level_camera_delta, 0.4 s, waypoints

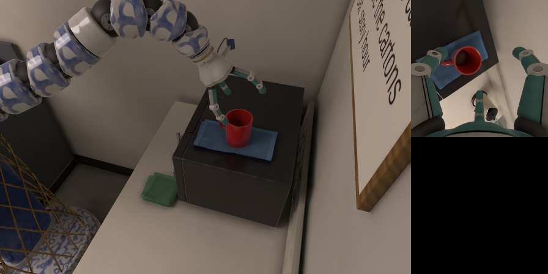R 78 506 608, 55 83 -6, 31 -27 -91, 127, tips 0 -71 147, 63 36 147, -61 35 147. Camera 946, -1 73 68, 100 1 0

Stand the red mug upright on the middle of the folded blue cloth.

R462455495499501501500t500500500i500500500m500500500
